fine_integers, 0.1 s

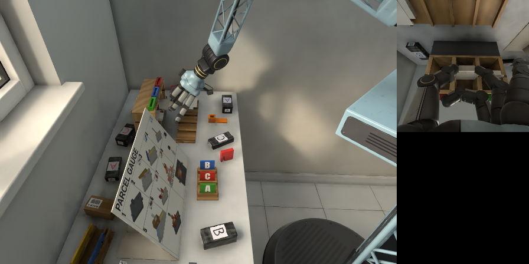R 820 266 155, 42 45 -78, -71 70 2, 35, tips 0 -21 179, 30 113 166, 0 37 182, -30 -25 119. Base. Camera 17 814 840, 57 -48 -67, -65 -76 0
81956,26570,15491,-9539,23191,3628,3520,0,-2135,17903,3034,11329,16627,0,3715,18155,-3034,-2531,11933,0,0,0

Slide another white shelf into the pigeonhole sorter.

82567,27130,15568,-9537,23177,3633,2045,0,-1548,17744,3034,11341,16633,0,2378,17939,-3034,-2528,11921,0,0,0
